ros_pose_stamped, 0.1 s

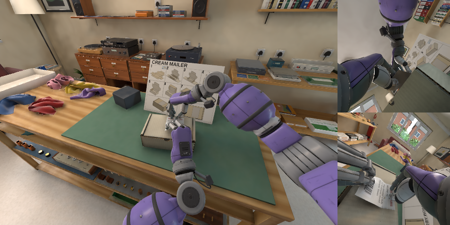R 606 -26 938, 6 16 -98, 37 91 17, 8, tips 15 36 124, 21 59 125, 4 58 125, -12 59 122. L 522 -20 954, 88 34 -32, -39 15 -91, 0, tips 15 -41 124, 21 -53 126, 5 -53 124, -12 -47 121. Base. Head 0 38. Camera 182 0 1293, 79 0 -62, 0 -100 0
right_pose: {position: {x: 0.6058, y: -0.0260, z: 0.9384}, orientation: {x: 0.188, y: 0.978, z: 0.085, w: 0.016}}
right_gripper: {position: 0.0078}
right_thumb: {thumb_x: 0.0149, thumb_y: 0.0356, thumb_z: 0.1241}
right_index: {index_x: 0.0209, index_y: 0.0586, index_z: 0.1250}
right_middle: {middle_x: 0.0039, middle_y: 0.0582, middle_z: 0.1253}
right_ring: {ring_x: -0.0124, ring_y: 0.0589, ring_z: 0.1217}
left_pose: {position: {x: 0.5223, y: -0.0201, z: 0.9541}, orientation: {x: -0.599, y: 0.550, z: -0.260, w: 0.520}}
left_gripper: {position: 0.0000}
left_thumb: {thumb_x: 0.0154, thumb_y: -0.0407, thumb_z: 0.1240}
left_index: {index_x: 0.0211, index_y: -0.0531, index_z: 0.1257}
left_middle: {middle_x: 0.0050, middle_y: -0.0532, middle_z: 0.1245}
left_ring: {ring_x: -0.0123, ring_y: -0.0467, ring_z: 0.1207}
base: {forward: 0.0000, left: 0.0000, turn_left: 0.000}
head: {pan: 0.001, tilt: 0.664}

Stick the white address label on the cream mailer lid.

right_pose: {position: {x: 0.6057, y: -0.0249, z: 0.9345}, orientation: {x: 0.188, y: 0.978, z: 0.085, w: 0.015}}
right_gripper: {position: 0.0085}
right_thumb: {thumb_x: 0.0146, thumb_y: 0.0347, thumb_z: 0.1244}
right_index: {index_x: 0.0209, index_y: 0.0587, index_z: 0.1251}
right_ring: {ring_x: -0.0125, ring_y: 0.0590, ring_z: 0.1217}
left_pose: {position: {x: 0.5203, y: -0.0171, z: 0.9541}, orientation: {x: -0.600, y: 0.550, z: -0.259, w: 0.520}}
left_gripper: {position: 0.0014}
left_thumb: {thumb_x: 0.0149, thumb_y: -0.0393, thumb_z: 0.1238}
left_index: {index_x: 0.0208, index_y: -0.0547, index_z: 0.1255}
left_middle: {middle_x: 0.0050, middle_y: -0.0562, middle_z: 0.1245}
left_ring: {ring_x: -0.0122, ring_y: -0.0497, ring_z: 0.1207}
base: {forward: -0.0001, left: 0.0003, turn_left: 0.000}
head: {pan: -0.001, tilt: 0.664}
